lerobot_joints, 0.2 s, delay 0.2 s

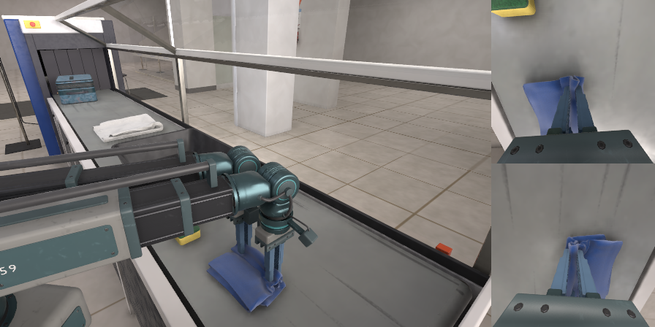R joints 57 62 57 0 -90 -103, 334 -606 31, 0 0 -100, -72 69 0, 13. L joints -63 190 196 0 -90 -71, 412 -528 31, 0 0 -100, 73 -69 0, 10. Torso joints 530. Camera -139 -611 529, 90 13 -42, 13 -99 -1
{"right_j1.pos": 57.0, "right_j2.pos": 62.0, "right_j3.pos": 57.4, "right_j4.pos": 0.2, "right_j5.pos": -89.9, "right_j6.pos": -103.4, "right_grip.pos": 17, "left_j1.pos": -62.5, "left_j2.pos": 189.6, "left_j3.pos": 195.8, "left_j4.pos": 0.2, "left_j5.pos": -89.8, "left_j6.pos": -71.0, "left_grip.pos": 13, "t1.pos": 529.9}

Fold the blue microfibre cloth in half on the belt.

{"right_j1.pos": 56.5, "right_j2.pos": 73.9, "right_j3.pos": 69.3, "right_j4.pos": 0.6, "right_j5.pos": -87.5, "right_j6.pos": -102.9, "right_grip.pos": 11, "left_j1.pos": -61.9, "left_j2.pos": 201.6, "left_j3.pos": 207.8, "left_j4.pos": -0.5, "left_j5.pos": -87.4, "left_j6.pos": -71.2, "left_grip.pos": 9, "t1.pos": 529.4}
